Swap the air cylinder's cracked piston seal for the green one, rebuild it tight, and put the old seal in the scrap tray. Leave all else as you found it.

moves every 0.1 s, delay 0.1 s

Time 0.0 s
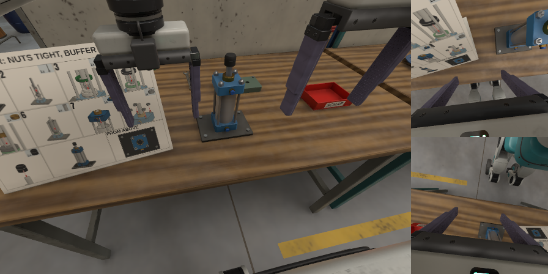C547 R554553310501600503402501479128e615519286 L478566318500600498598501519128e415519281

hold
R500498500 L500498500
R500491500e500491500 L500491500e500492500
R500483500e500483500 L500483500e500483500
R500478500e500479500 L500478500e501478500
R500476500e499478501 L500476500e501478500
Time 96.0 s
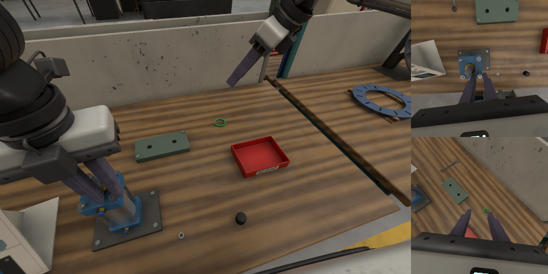C547 R519567359459588525554501584050e606520295 L456581282500600498596501526021e384520258

L500500499500554500500
L500500499500554500500
L500500500500553500500
L500500500500553500500e501506503
L500500500500553500500
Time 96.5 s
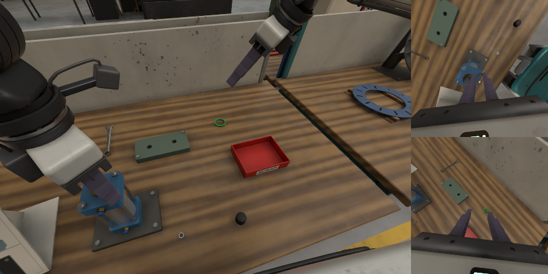C547 R519567359459588525554501584050e606520295 L456580280499600499572500431021e384525260

L500500500500553500500
L500500501500554500500
L500500501501554500500
L500502500501553500500e501507502
L500505500500553500500e501503501
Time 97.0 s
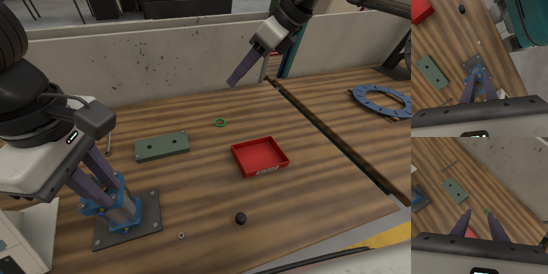C547 R519567359459588525554501584050e606520295 L455580280499600501478500402021e384530262

L500506500500552500500e498499498
L500506500500544500500e499500499
L500505500500534500479e500505501
L500503500500519500500e500505501
L500501500501506500500
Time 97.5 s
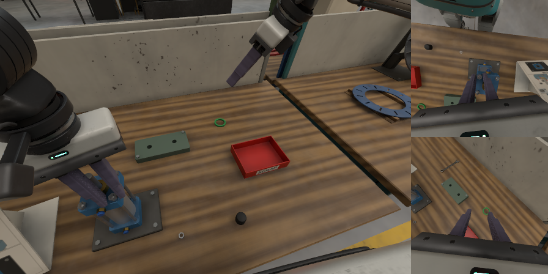C547 R519567359459588525554501584050e606520295 L455583280500600501411500454021e384532262

hold
hold
hold
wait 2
L500500500499487500500
L500500499499471500500
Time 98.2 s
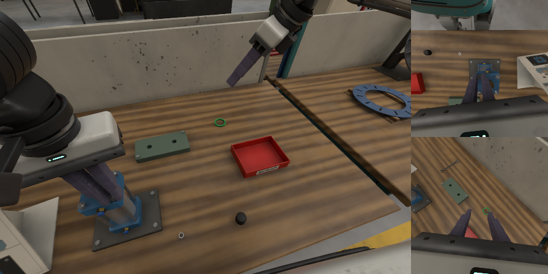C547 R519567359459588525554501584050e606520295 L454583280500600502409501459012e384532262

L500500499500459500500
L500500499500451500500e499491497
L500500500500448500500
L500500500500447500500
L501500500500446500500e500492498
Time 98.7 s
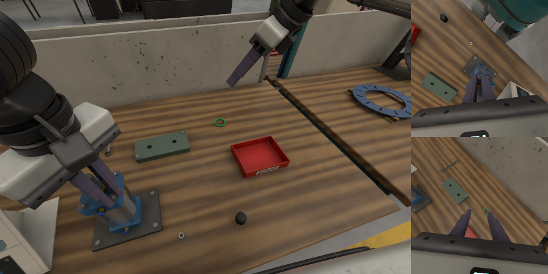C547 R519567359459588525554501584050e606520295 L455583280499600501465501406012e384529261

L501500500500446500500
L501500501500447500500e500490497
L501500501500447500500
L501500501500446500500
L501500502500446500500
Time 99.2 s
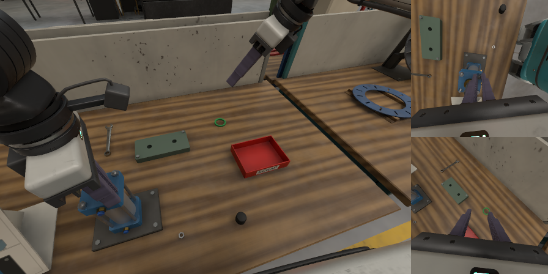C547 R519566359459588525554501584050e606520295 L456583280498600499562501422012e384524260

L500500502501447500500e499490496
L500500502501447500500
L500500502501446500500
L500500502501446500500e500490496
L500500502501447500500
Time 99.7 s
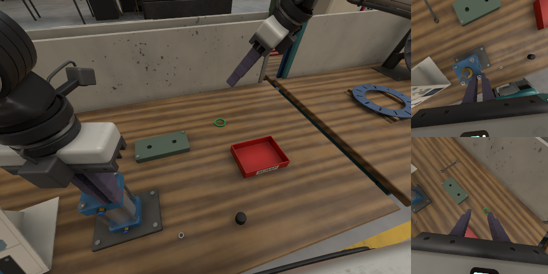C547 R519567359459588525554501584050e606520295 L456583281499600498599501513012e384519258

L499500502501447500500
L499500502500446500500e501490496
L499500502500448500500
L499500502501456500500
L498501501501466500515
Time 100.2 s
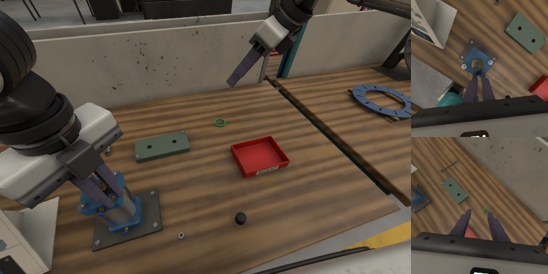C547 R519567359459588525554501584050e606520295 L456583282501600498542501591012e384514256

L498501501500481500509
L498501501500493501500
hold
hold
hold
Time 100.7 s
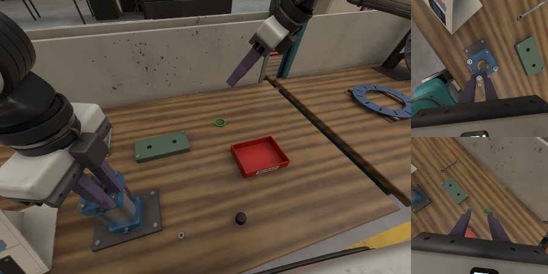C547 R519567359459588525554501584050e606520295 L455584282502600499509501600021e385513256

L500499500500503500500
L500497500500514500500
L500496500500528500500e498501499
L500495500500540500500e499502500
L500493500500549500500
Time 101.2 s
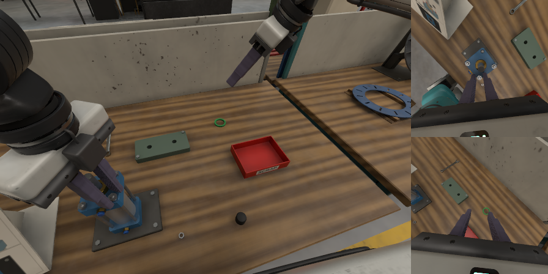C547 R519567359459588525554501584050e606520295 L455583282501600499531501595021e384513256

L500496500500553500500
L500499500500553500500
L500500500500553500500e500508504
L501500500500554500500
L500500500500554500500
